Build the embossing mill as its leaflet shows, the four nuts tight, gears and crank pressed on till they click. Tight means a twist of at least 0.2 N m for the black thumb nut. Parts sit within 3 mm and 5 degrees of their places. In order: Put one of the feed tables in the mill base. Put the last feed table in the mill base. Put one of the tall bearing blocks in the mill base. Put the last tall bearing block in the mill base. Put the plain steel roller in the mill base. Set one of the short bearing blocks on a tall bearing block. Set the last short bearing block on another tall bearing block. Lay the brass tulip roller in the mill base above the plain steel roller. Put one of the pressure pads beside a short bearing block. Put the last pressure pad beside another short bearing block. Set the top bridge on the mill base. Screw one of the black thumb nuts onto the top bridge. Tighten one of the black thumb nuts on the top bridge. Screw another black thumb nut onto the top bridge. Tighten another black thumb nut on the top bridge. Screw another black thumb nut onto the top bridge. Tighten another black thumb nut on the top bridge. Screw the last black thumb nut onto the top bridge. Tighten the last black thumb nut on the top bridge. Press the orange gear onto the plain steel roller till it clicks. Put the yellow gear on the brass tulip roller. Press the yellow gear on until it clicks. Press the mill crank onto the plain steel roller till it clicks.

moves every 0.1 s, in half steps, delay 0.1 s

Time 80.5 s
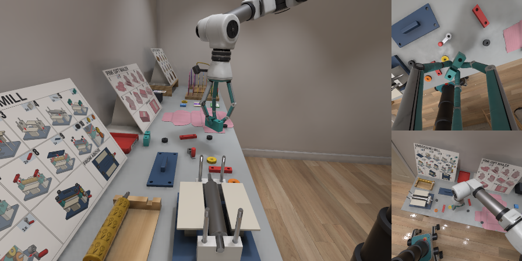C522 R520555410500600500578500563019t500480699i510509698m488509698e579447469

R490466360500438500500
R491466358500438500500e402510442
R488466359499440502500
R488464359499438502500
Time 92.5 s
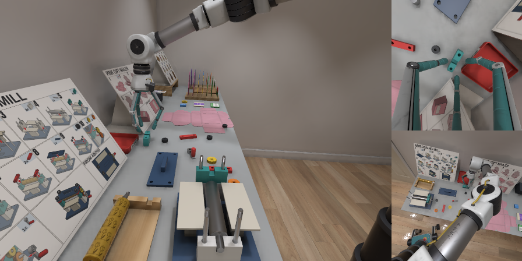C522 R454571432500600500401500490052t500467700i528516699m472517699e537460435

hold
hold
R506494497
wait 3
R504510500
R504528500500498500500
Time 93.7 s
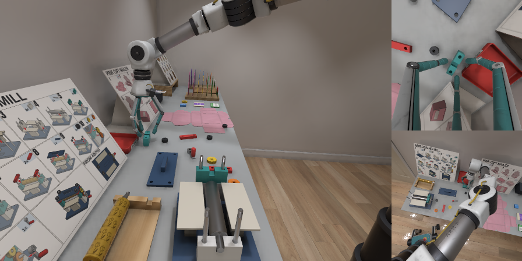C522 R454577432500600500401500489052t500467700i528516699m472517699e536464432

R505522498
hold
hold
hold
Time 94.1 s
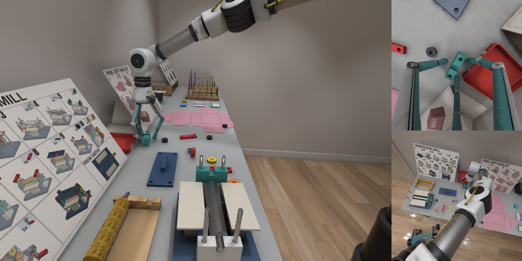C522 R454582432500600500401500489052t500467700i528516699m472517699e535468430

hold
Rt500503500i498499500m502499500
Rt500509500i493496500m506496500
Rt500513500i490494500m510494500
Rt500513500i490494500m509494500
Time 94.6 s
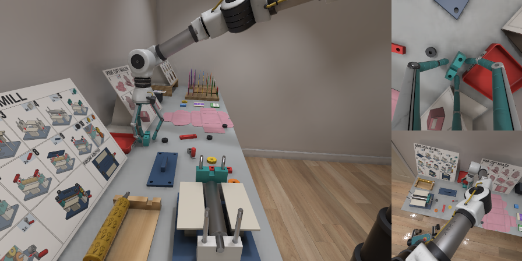C522 R454582432500600500401500489046t500471700i526515699m474515699e535468430

Rt500506500i491495500m509494500
Rt500501499i499500500m504498500
Rt500500499i501500500m504497500
Rt500506498i496497498m502498499
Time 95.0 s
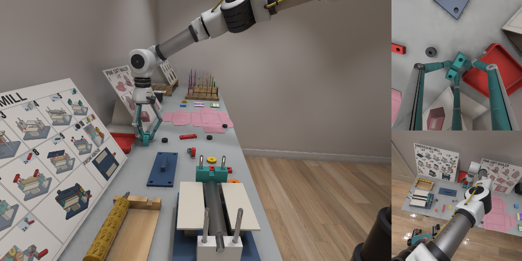C522 R454582432500600500401500489026t500480700i516510700m483510700e535468430

Rt500511497i490493496m507495497
Ri489493497m507494497
Ri493493498m507493497
Rt500509498i496493499
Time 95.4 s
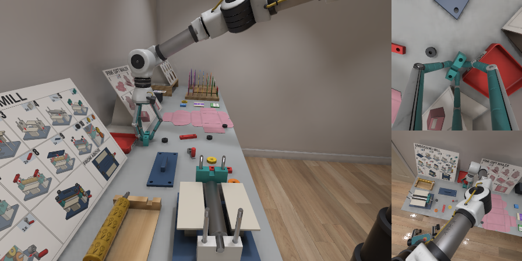C522 R454582432500600500401500489022t500481699i513510698m486510699e535468430

Rm505493498
R505490498i497492498m504493498
R506468497500498500500
R509440491502494501500
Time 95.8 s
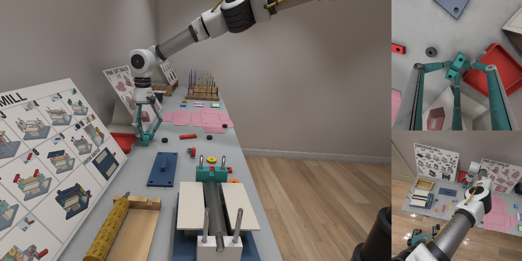C522 R454582432500600500401500489021t500481700i513510699m487509699e535468430

R516416475502474501500
R528406454500452500500i497493498m503492498
R540420431500426500500
R548442417500410500500t500510497i493494497m506495497
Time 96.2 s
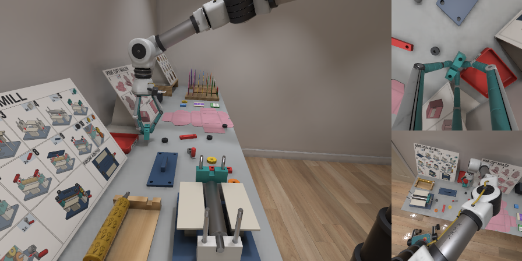C522 R456572429500600500402500478021t500481700i513509699m486509699e537459436

R551460407501400498500
R553470403501396498500
R552472401501394498500
R554474402498392499500e501484503
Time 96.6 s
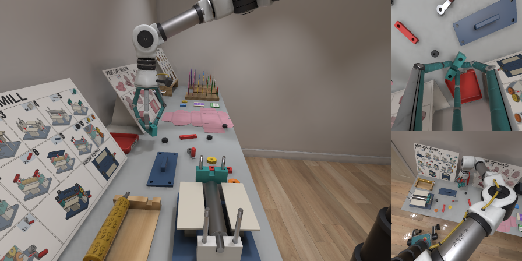C522 R463565415500600500426500433020t500481700i512510698m488510698e540453441

R554474402498392499500i495493498m504494499e496484498
R554474402500394500500e494484494
R552474401500394500500e489486487
R554474400501394498500e486492483
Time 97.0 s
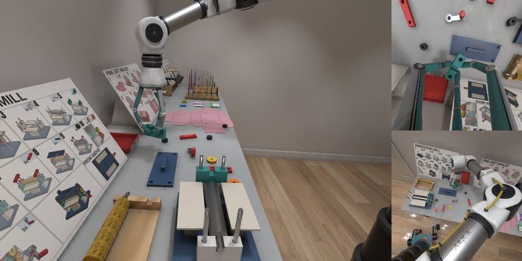C522 R470561400500600500475500403020t500481700i512510698m488510698e540450441

R552474401500392500500e488494484
R554478402501392498500e485494481
R553476403498394499500e481494476
R554476402498394499500i496492498m503493498
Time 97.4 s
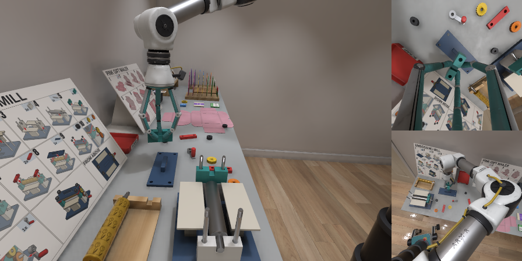C522 R478558384500600500533500406020t500481700i511509698m488509698e538448439

R554476402500394500500
R554474402500394500500
R554476402500392500500
R553476403500392500500
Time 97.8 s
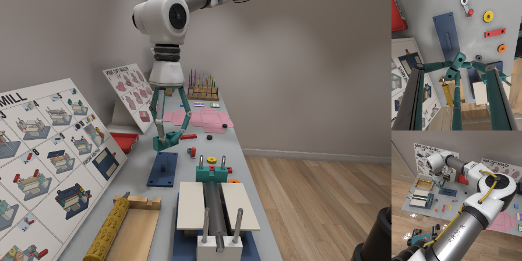C522 R486555369500600500579500439020t500481700i512509698m488509698e535446434

R552476401500392500500e474490456
R554476402500394500500e470486447
R552476401500394500500e472486444
R554476402500394500500
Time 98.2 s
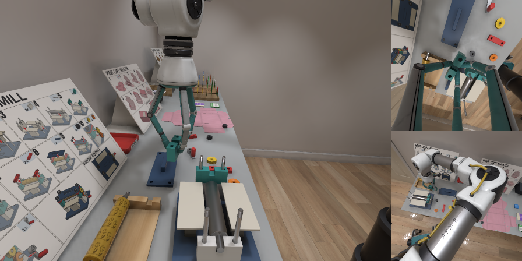C522 R493551353500600500600500494020t500481700i511509698m488509698e530445427

R553476403500394500500
R553476403500394500500
R551476402500392500500i497492498m502493498
R554476402498392499500
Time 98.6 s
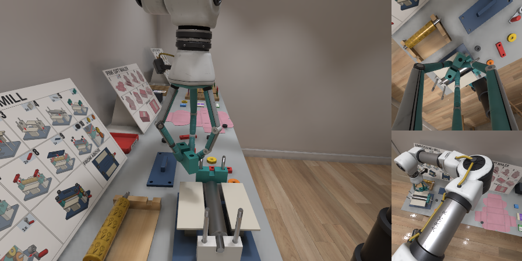C522 R501548338500600500587500549020t500481700i511509698m488509698e526443417

R554476402498392499500
R554476402498394499500e480492428
R551476407499398502500
R545480413499406502500
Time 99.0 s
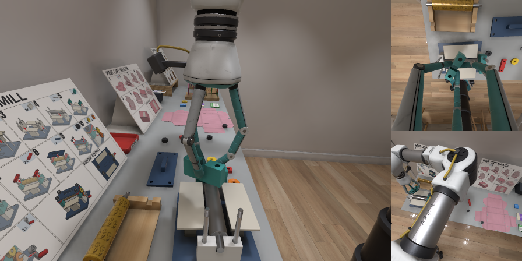C522 R509545323501600500545500589020t500481700i512509698m488509698e522442405

R537496431499426502500
R526512453500450500500
R516516475500472500500
Ri498492498m501494499
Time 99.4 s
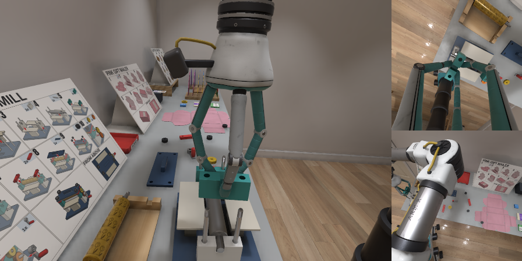C522 R514544311500600500503500600020t500481700i512509698m488509698e519442395

hold
hold
hold
hold
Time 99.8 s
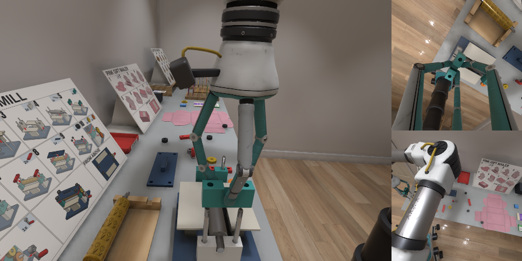C522 R515545310500600500497500600020t500481700i512509698m488509698e519443393

hold
R503498499
R503500499
hold
hold
R501498498
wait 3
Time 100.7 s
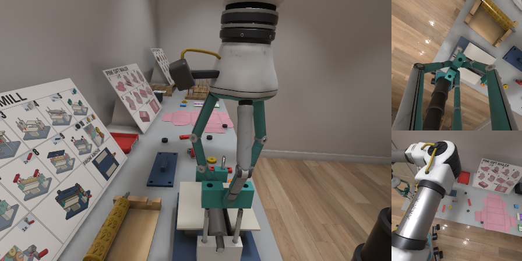C522 R515546310500600500497500600020t500481700i512509698m488509698e519443393

R503500499497500501500
R504504500496500503500
R504508502494500503500
R504512500
R504514500496500503500
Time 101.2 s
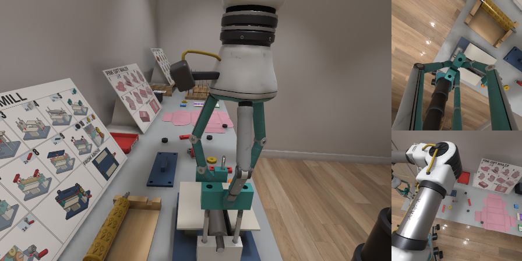C522 R515546310499600498497502600020t500481700i512509698m488509698e519444394

R503516499
R503518499
R503520499
R503516499
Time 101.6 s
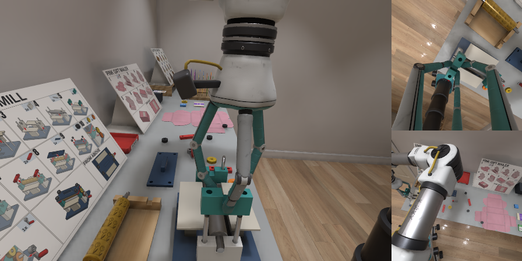C522 R515549310498600497497503600020t500481700i512509698m488509698e519445395

R501512498
hold
R504502497
hold
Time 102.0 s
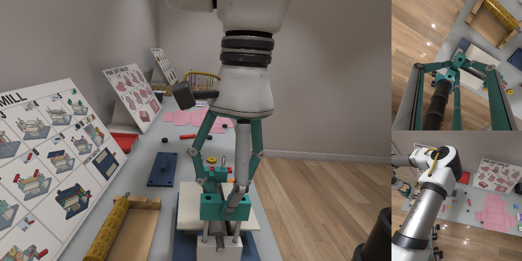C522 R515552310498600497497503600020t500481700i512509698m488509698e519447395

R505498498
R504498500
R502500501
hold
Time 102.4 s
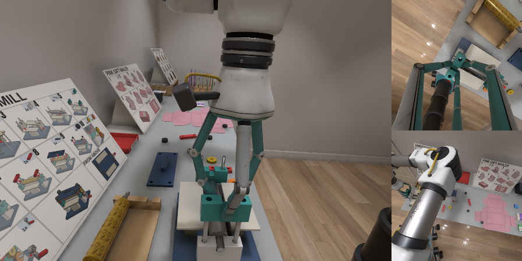C522 R515552310498600497497503600020t500481700i512509698m488509698e519447395

R503502499
hold
hold
hold
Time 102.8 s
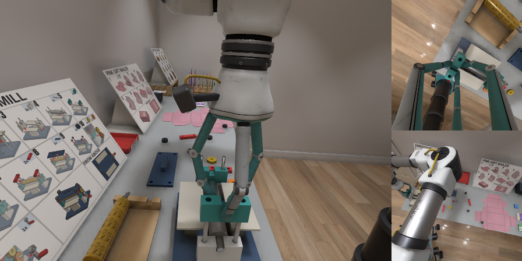C522 R515553310498600497497503600020t500481700i512509698m488509698e519447395

R503516499
R503536499
R503556499
R503562499e500530488
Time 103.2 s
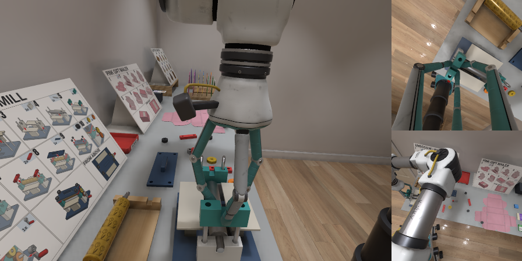C522 R515556310498600497497503600020t500481700i512509698m488509698e519448394

R501556498
R503542499
R503524499
R503512499
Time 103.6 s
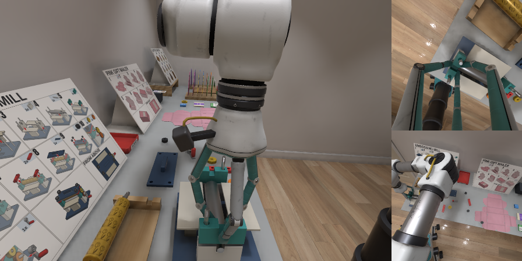C522 R515565310498600497497503600020t500481700i512509698m488509698e519453392

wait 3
Rt500505499i499496500m500496500
Rt500499500i500500501m500500501
Ri501500500m499500500
Rt500499500i502500500m498501500
Rt500498500i503501500m497501500
Rt500497500i503501500m497501500
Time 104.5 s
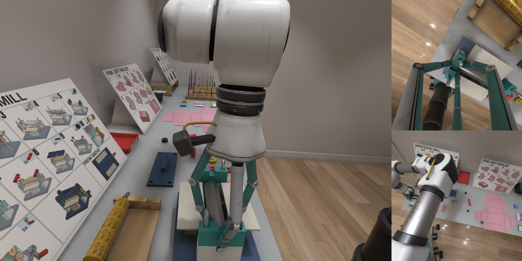C522 R515566310498600497497503600023t500479700i512510699m487510698e519453392

Rt500492499i511505500m491504500
Rt500488499i514507500m487506500
Rt500488500i515507501m486507501
Rm490505501
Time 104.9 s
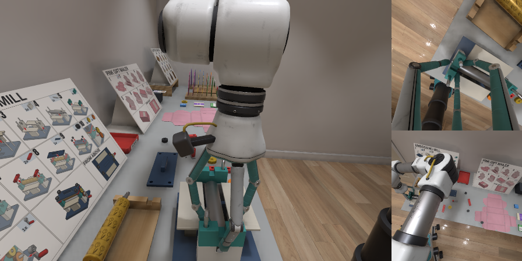C522 R515566310498600497497503600042t500470699i523515699m478514699e519453392

hold
Rm496501501
R503482499
R503456499m497501501
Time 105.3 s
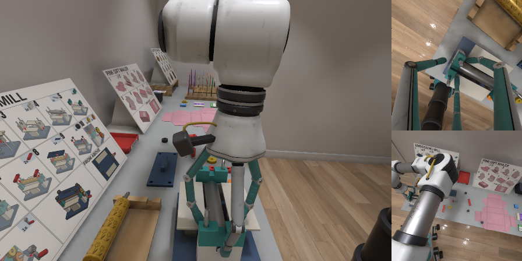C522 R515566310498600497497503600059t500463700i531519700m470518699e519453392

R493422501500508500500m499501500
R477394504500522500500
R454392509501544498500
R428414515499568497500m501500500
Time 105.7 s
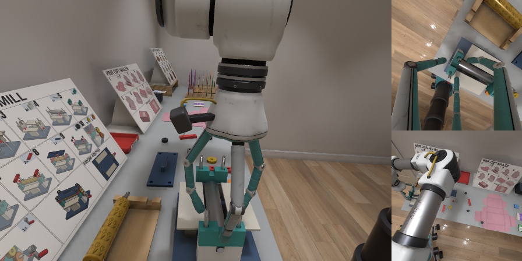C522 R514557310498600497501503600061t500463700i531519700m467519700e519449394

R406446522500588496500e502476517
R394472524500602496500
R386486525502608496500
R385492524502610496500
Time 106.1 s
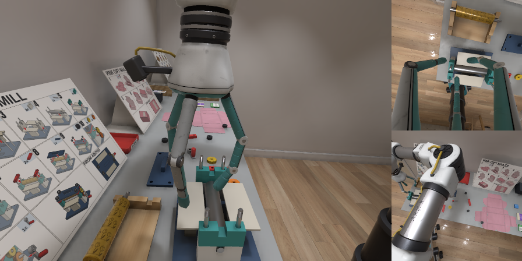C522 R501546313499600497541503591061t500463700i531519700m468519700e520444397

R385496524502610496500
R385498526501610498500
R386510525503606499500
R392530523503602499500
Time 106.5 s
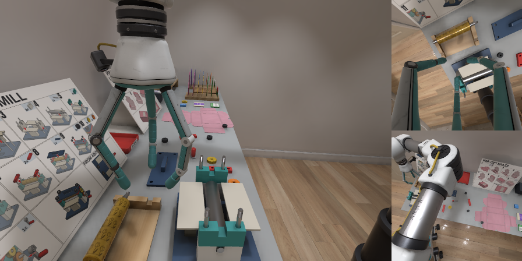C522 R482545317500600499586500551061t500463700i531519700m468519700e519446395

R410562519503586499500
R435598515502562501500
R463612509501538503500
R485608506
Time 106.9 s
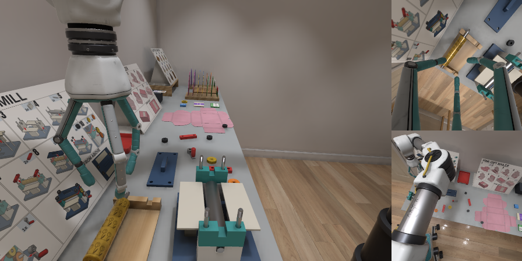C522 R467553321501600500600499504061t500463700i531519700m468519700e519452388

R496580503
R503546499
R503520499
hold
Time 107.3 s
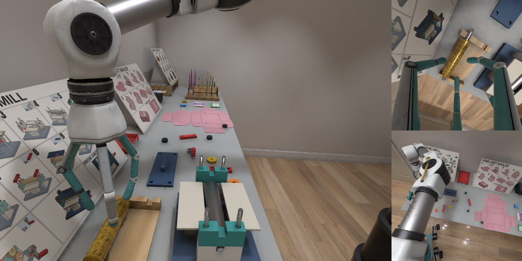C522 R464568322501600500600499496061t500463700i531519700m468519700e519461384

hold
hold
hold
R504514502
R504530505
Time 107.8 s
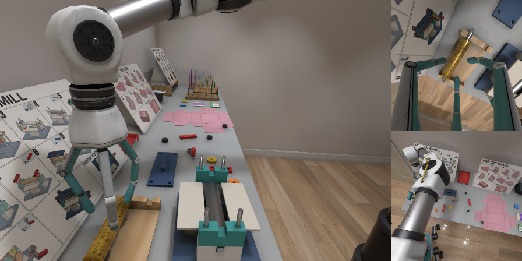C522 R464569322500600500600500496061t500463700i531519700m468519700e520462383

R504548505
R504556502
R503552499
R503540499
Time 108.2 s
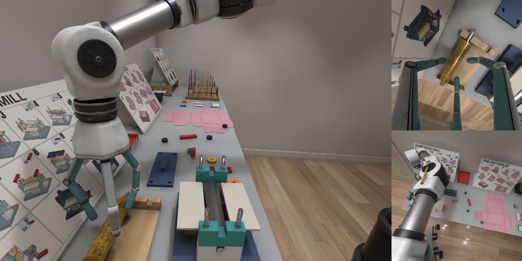C522 R464576322500600500600500497061t500463700i531519700m468519700e520466382

R503524499
hold
hold
hold
